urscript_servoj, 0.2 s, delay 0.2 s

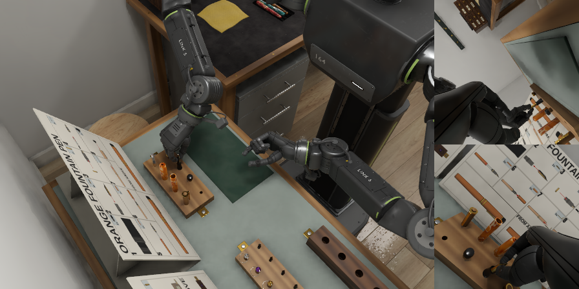R joints 99 44 -124 118 38 -59 96, 515 -153 75, 4 0 -100, 100 1 4, 0, tips 13 33 104, 14 48 105, 6 38 53, -9 35 47, -18 35 43. L joints 63 40 -117 132 -50 -51 18, 386 -22 103, 96 -26 -14, 26 97 0, 11, tips 12 -23 104, 13 -56 105, 5 -37 62, -8 -34 55, -18 -33 50. Torso joints 742. Base. Camera 791 344 917, -37 -45 -81, -78 63 0
servoj([1.7327, 0.7662, -2.1605, 2.0533, 0.6585, -1.0217, 1.6776]) # right
rq_move(255) # right
set_thumb([0.013, 0.033, 0.104]) # right
set_index([0.014, 0.048, 0.105]) # right
set_middle([0.006, 0.038, 0.053]) # right
set_ring([-0.009, 0.035, 0.047]) # right
set_little([-0.018, 0.035, 0.043]) # right
servoj([1.0964, 0.7055, -2.0345, 2.3097, -0.8800, -0.8895, 0.3212]) # left
rq_move(221) # left
set_thumb([0.012, -0.023, 0.104]) # left
set_index([0.013, -0.056, 0.105]) # left
set_middle([0.005, -0.037, 0.062]) # left
set_ring([-0.008, -0.034, 0.055]) # left
set_little([-0.018, -0.033, 0.050]) # left
set_torso([0.742])
set_base([0.000, 0.000, 0.0000])

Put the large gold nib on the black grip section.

servoj([1.7016, 0.7569, -2.1611, 2.0365, 0.6290, -1.0161, 1.6927]) # right
set_thumb([0.014, 0.042, 0.101]) # right
set_index([0.015, 0.039, 0.101]) # right
rq_move(222) # left
set_thumb([0.012, -0.023, 0.105]) # left
set_index([0.012, -0.056, 0.106]) # left
set_ring([-0.009, -0.034, 0.056]) # left
set_base([0.000, 0.000, 0.0002])
